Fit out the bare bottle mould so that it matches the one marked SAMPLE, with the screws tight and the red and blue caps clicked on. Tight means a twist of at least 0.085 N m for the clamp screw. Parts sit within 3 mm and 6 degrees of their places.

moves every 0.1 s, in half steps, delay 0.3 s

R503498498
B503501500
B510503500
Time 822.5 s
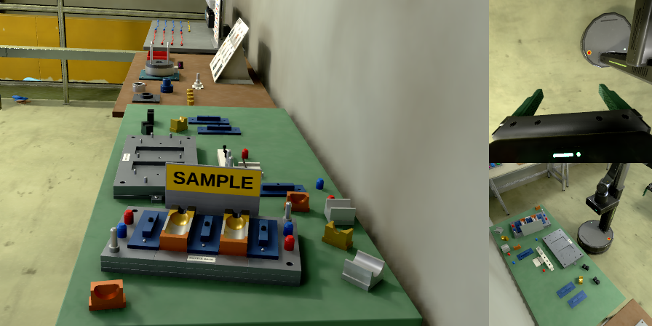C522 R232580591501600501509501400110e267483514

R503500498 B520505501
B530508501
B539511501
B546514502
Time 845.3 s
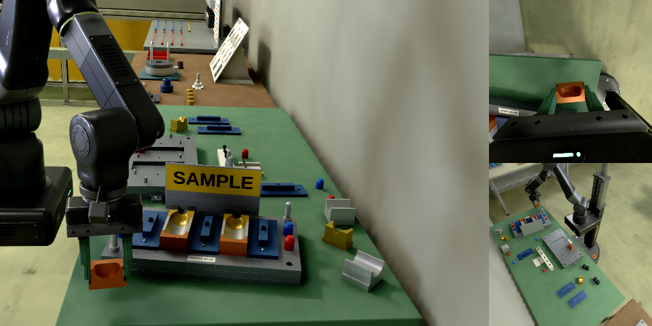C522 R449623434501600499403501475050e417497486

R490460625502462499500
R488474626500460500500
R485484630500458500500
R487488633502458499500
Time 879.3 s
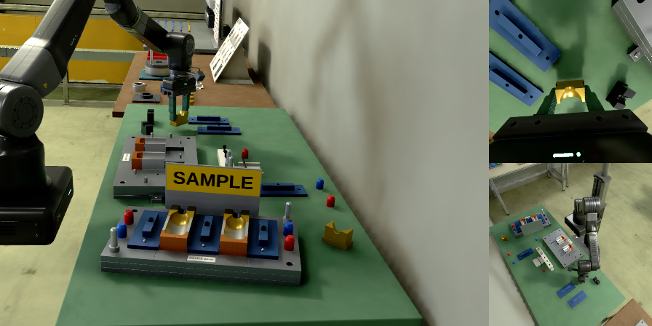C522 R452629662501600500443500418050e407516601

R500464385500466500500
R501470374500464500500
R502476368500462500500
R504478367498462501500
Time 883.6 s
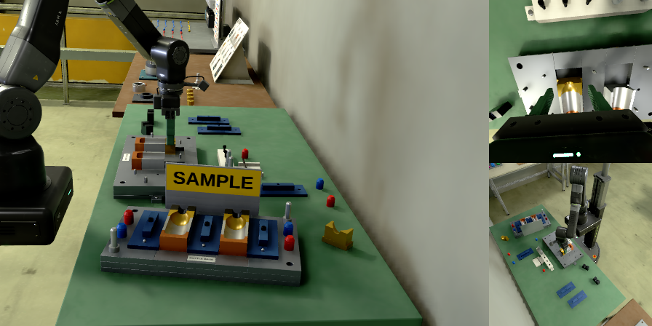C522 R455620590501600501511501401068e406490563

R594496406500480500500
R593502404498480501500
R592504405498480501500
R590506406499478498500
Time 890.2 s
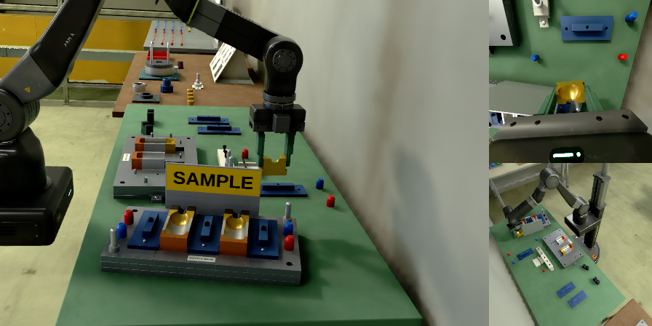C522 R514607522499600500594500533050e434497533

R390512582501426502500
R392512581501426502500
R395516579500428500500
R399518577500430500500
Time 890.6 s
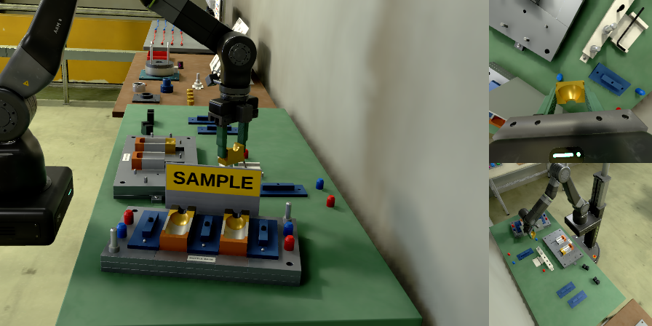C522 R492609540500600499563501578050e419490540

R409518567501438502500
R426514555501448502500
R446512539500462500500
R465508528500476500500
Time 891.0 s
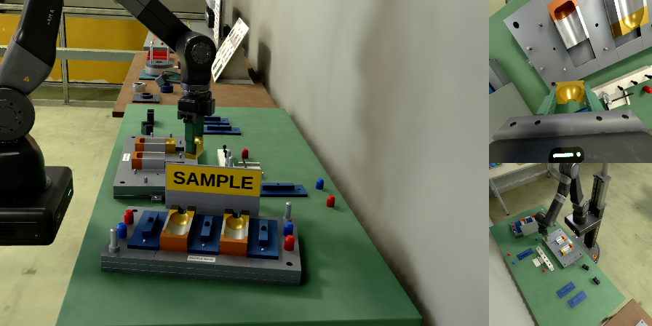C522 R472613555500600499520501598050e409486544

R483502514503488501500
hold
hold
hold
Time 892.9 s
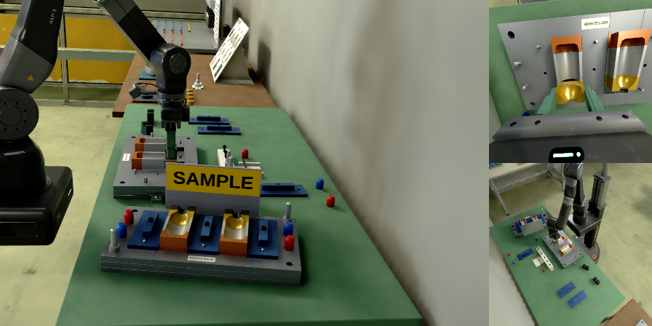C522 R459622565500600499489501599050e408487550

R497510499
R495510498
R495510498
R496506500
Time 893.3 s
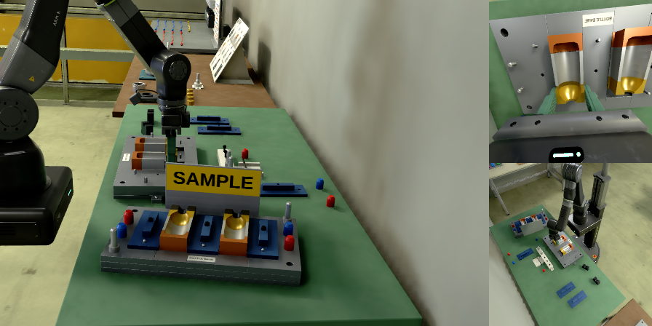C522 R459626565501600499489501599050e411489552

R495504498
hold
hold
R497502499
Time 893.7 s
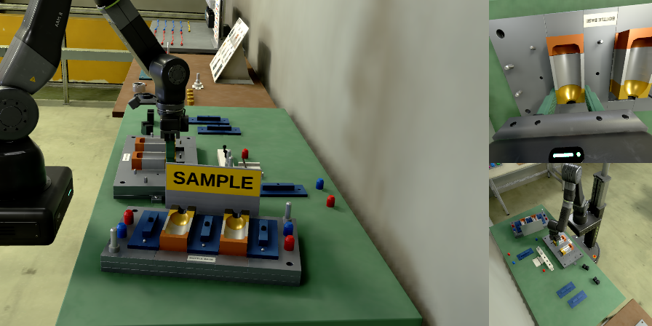C522 R459628565501600499489501599050e412490554

hold
R497504499498500501514
R497504499498500501512
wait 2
R499494498
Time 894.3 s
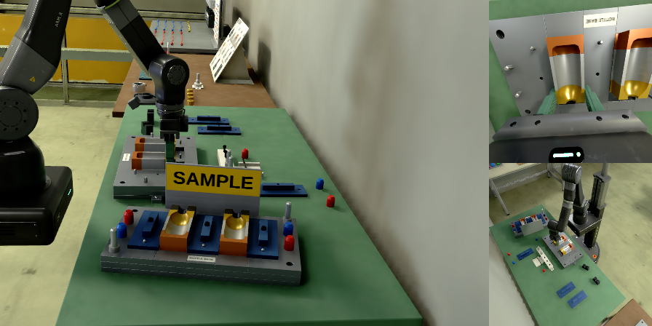C522 R458628565500600499489501599051e413490554

R499476498
R498456501
R494440517502498499500
R484438541500496500506
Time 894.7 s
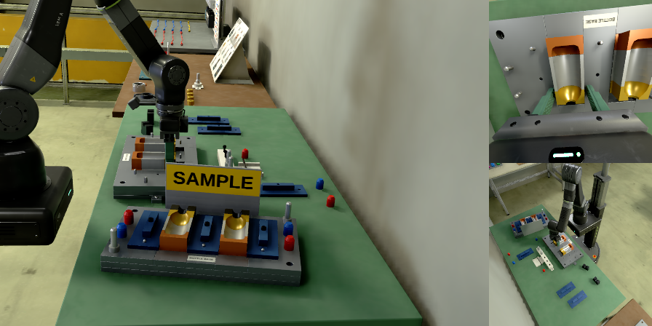C522 R458628565500600498489502599062e413490554

R471460576500490500500
R463484606500486500500
R461500618501484502500
R460506621501484502500
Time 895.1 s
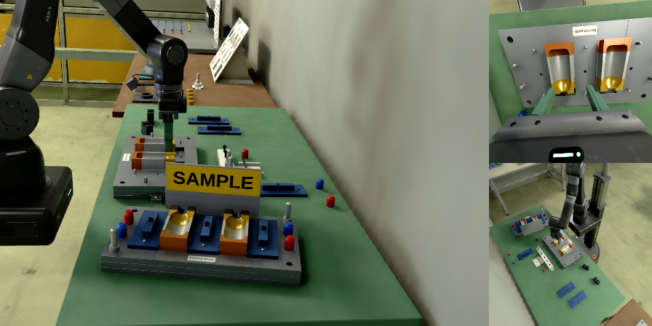C522 R455616574501600498485502599062e401485551

R459510619501484502500
R457514620503484501500
R458518617503484501500
R460520614501484502500
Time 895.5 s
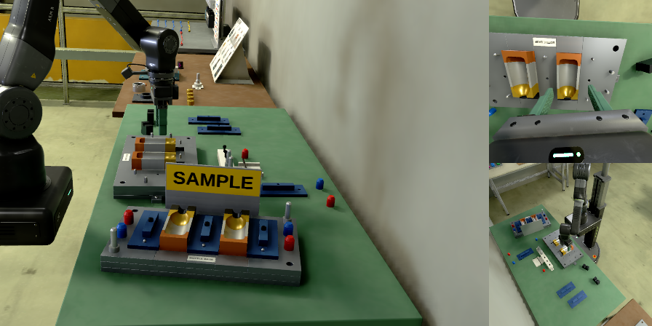C522 R447616599501600498474502596068e399488562

R462522613501486502500
R462524608503486501500
R466524595503488501500
R472522577503490501500
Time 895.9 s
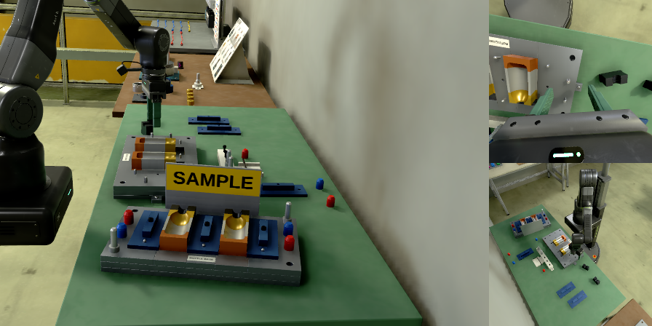C522 R439620621500600498464502593068e397492573

R481516556501492502500
R487510539501494502500
R495504519
hold
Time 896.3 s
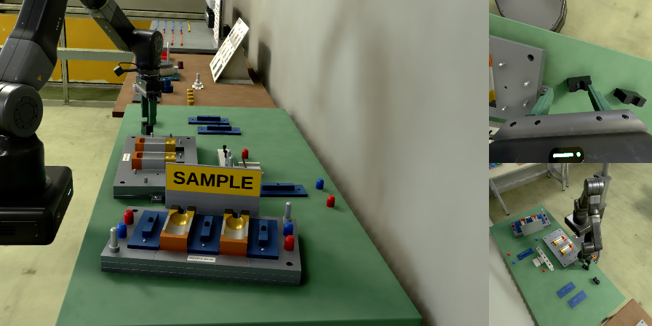C522 R432625641500600499456501590068e395499586

R499498498502500499500
hold
hold
hold
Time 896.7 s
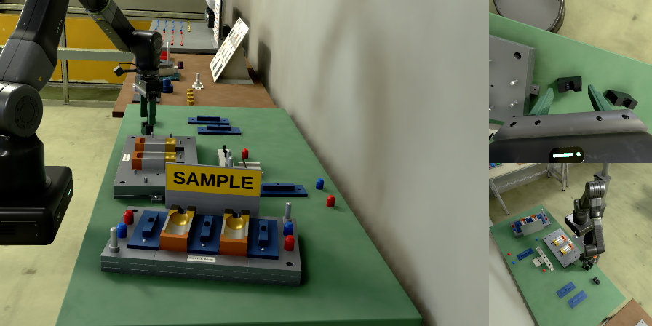C522 R431626645500600499455501589068e395501590

hold
hold
R500498496
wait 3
R501516497
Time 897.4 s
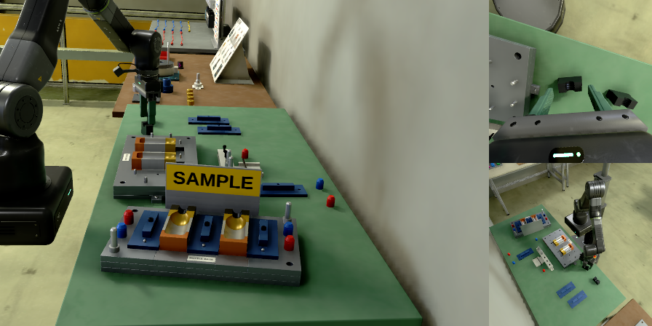C522 R431626644500600499454501589068e395501589

R501534497
R501538497
R499528498
R499516498
R499504498
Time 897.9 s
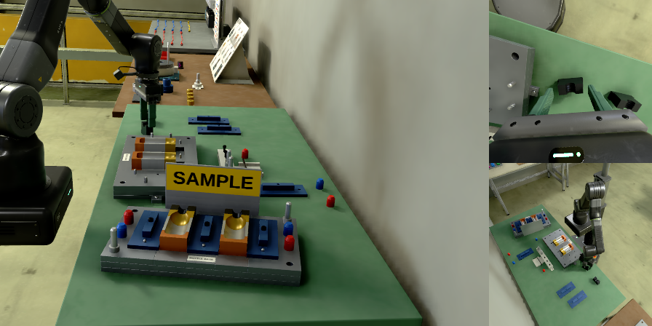C522 R431629644500600499454501589068e395503591

hold
R501498497500500500460
R499498498500500500460
R499498498500500500460
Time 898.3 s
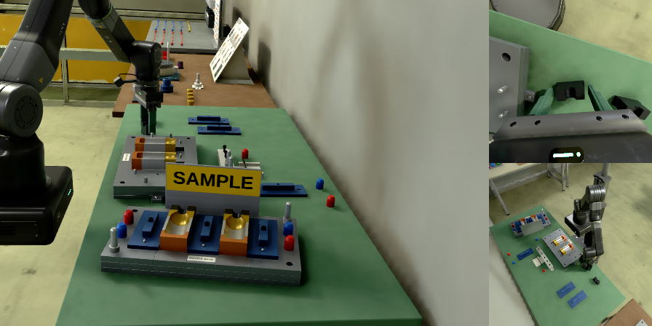C522 R431634644500600499454501589068e396505594

hold
hold
R499500498500500500460
R499498498500500500490
R499490498500500500490
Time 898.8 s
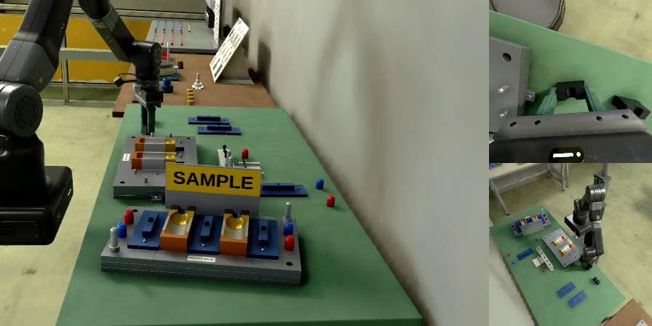C522 R431633644500600499454501589049e396505594

R499482498500500500490
R499474498
R501474497
R501480497
R499490498
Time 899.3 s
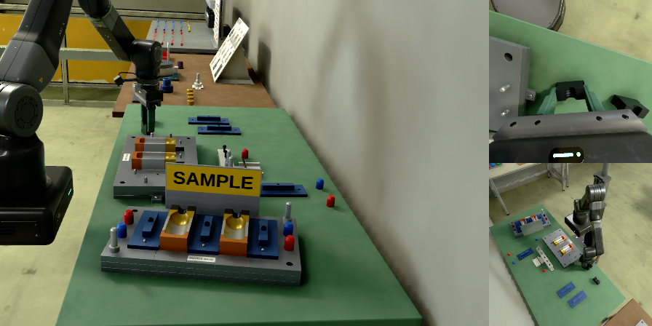C522 R431632644500600499454501589050e396504593

hold
hold
R506480485
R515462469500504500500
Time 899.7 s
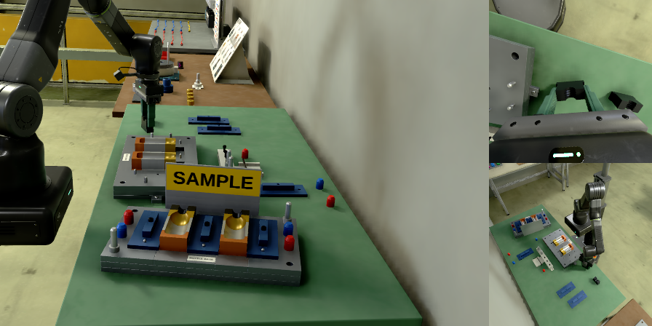C522 R431629644500600499455501589050e395503591

R527454441500508500500
R537458415500512500500
R545462392500514500500
R550468380500516500500
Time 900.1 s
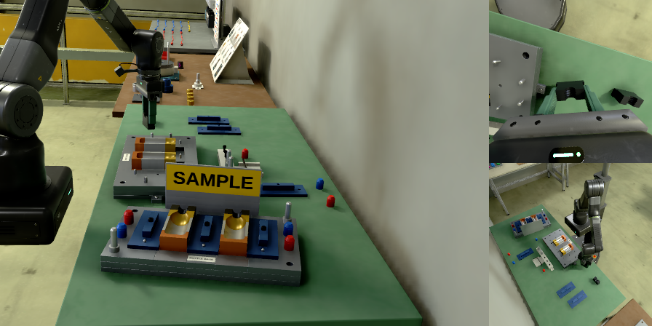C522 R433624640500600499456501590050e395500588

R552474375500516500500
R551480373499516498500
R551486373499516498500
R554490376499516498500
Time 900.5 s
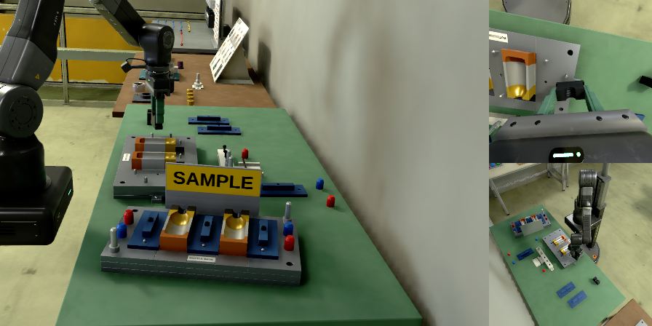C522 R444617617499600500466500594050e398492573

R554494376498518501500
R549496379498516501500
R544502393499514498500
R535506412499512498500
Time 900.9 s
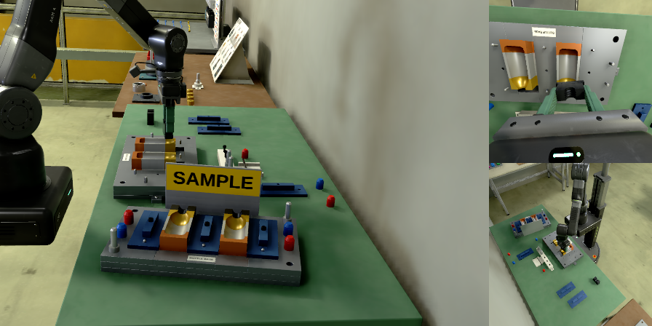C522 R455615590500600500478500597050e401487559

R527508437499508498500
R518508458499506498500
R508504477
hold
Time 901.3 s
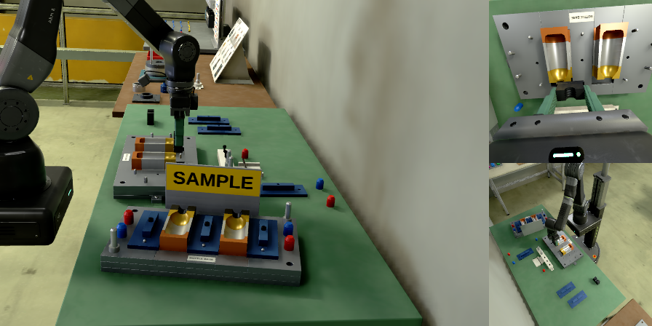C522 R464616569500600500488500599050e406487550

hold
hold
hold
R500510500
R500522500
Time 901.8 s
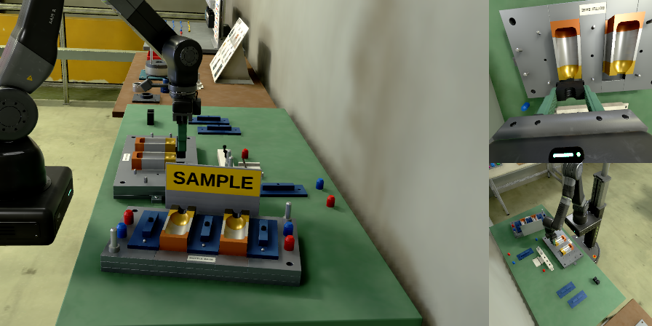C522 R466617565500600499490501599050e408487549

R497526499
R495522498
R495516498
R497512499
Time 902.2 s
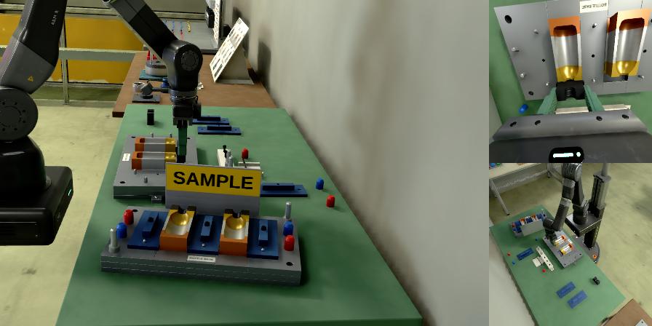C522 R466620566500600499489501599050e410488550

R499510498
R499510498
R498510497
R498512497
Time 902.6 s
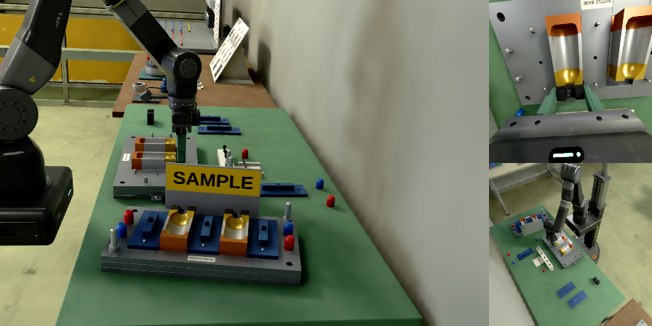C522 R466624566500600499489501599050e413490552

R499508498
R497504499
R497500499
hold
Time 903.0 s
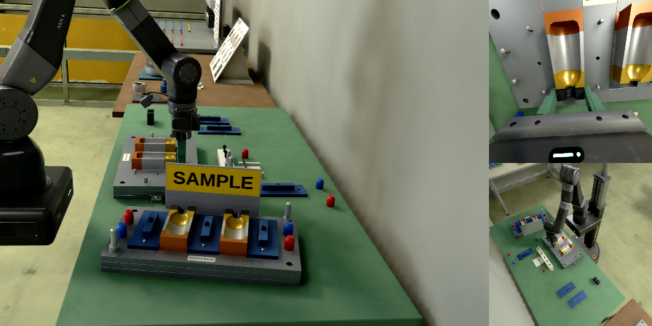C522 R466627565500600499489501599050e416491553

hold
hold
R499500498500500500514
R499500498500500500512
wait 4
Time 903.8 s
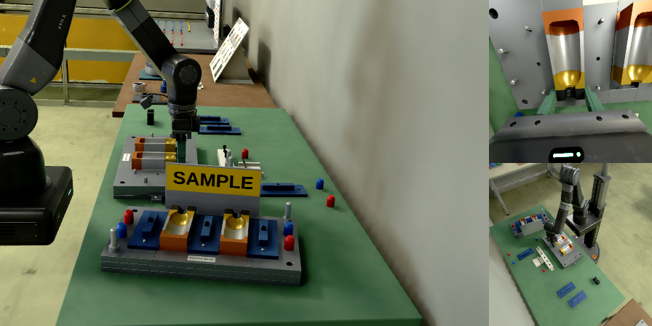C522 R466628565500600499489501599050e416491554

R499496498500500500506
R499476498
R497454504
R489440522
R482440546
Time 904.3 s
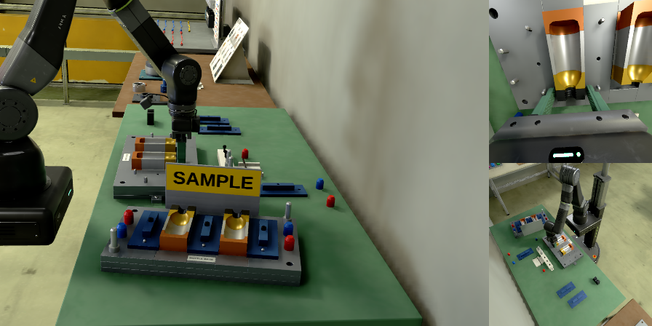C522 R466628565500600499489501599062e416491554

R472458582
R463482610500498500500
R456498623
R454504622
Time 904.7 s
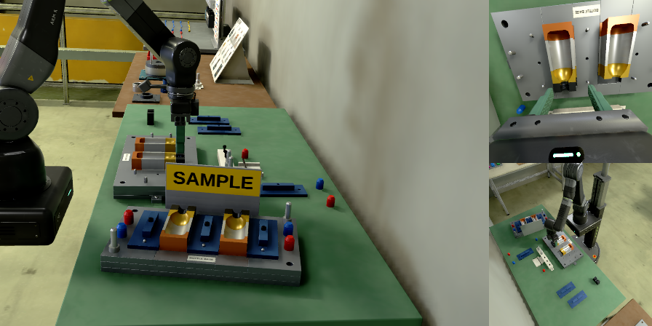C522 R463616572500600499490501599068e405487552

R455506621
R458506622501498502500
R459508624
R460510625
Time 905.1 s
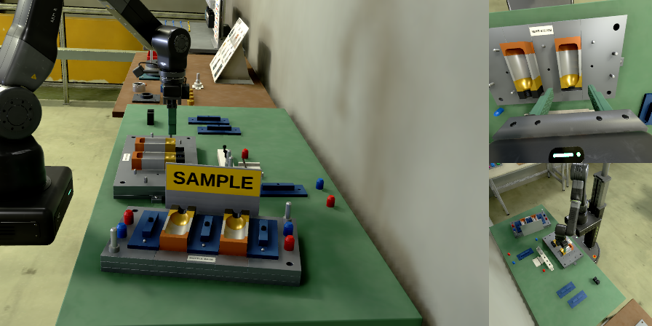C522 R455615595501600498489502599068e402488560

R460512625
R460514625
R457518625
R456520623503498501500
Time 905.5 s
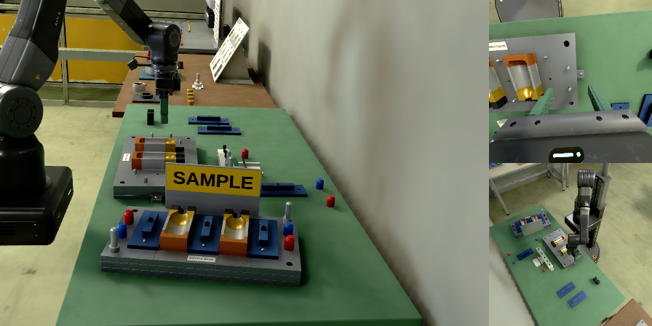C522 R446617622500600498488502599068e400493574

R457520620
R461518615
R467520605
R474520588
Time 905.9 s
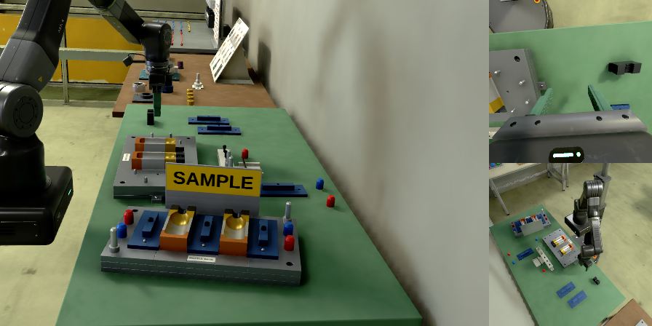C522 R437620649500600498487502599068e397502590

R482514563
R487508539
R493504520
hold
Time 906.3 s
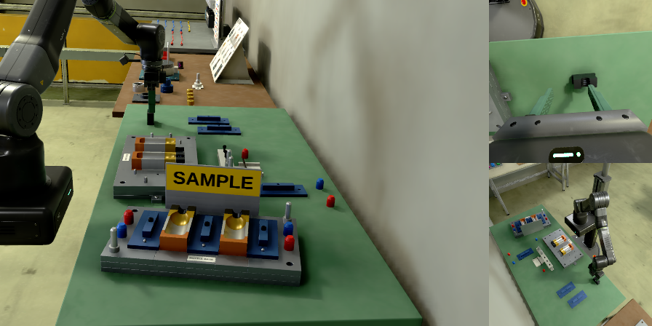C522 R429625673500600498487502599068e394515605

hold
hold
R501516497
R501532497501498502500
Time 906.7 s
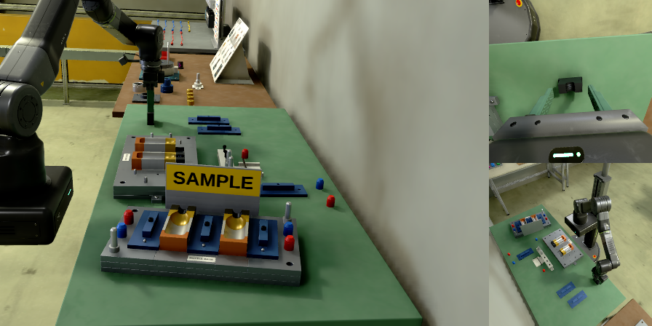C522 R428626677500600499487501599068e393517607

R502536499
R503528498
R501516497502500499500
hold
